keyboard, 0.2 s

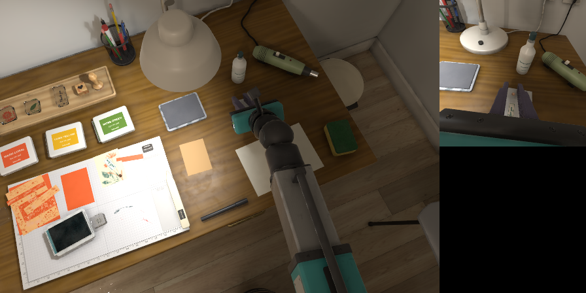R 68 864 452, -24 68 69, 95 0 32, 23. Camera 900, 1 94 33, 100 -1 0

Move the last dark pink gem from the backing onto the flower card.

> d3 f9 w1
